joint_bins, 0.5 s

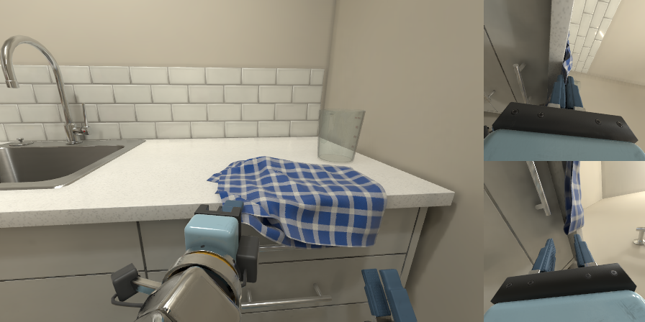R joints -36 63 38 103 137 82 -99, 257 372 775, 0 68 73, 8 -73 68, 38. L joints -7 -72 33 124 -80 100 -40, -8 378 920, 24 97 -4, 1 3 100, 6. Torso joints 138. Camera -21 94 1088, 9 95 -29, 100 -9 0

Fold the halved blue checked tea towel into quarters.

116 162 146 93 123 158 150 103 128 128 128 128 128 128 128 8 128
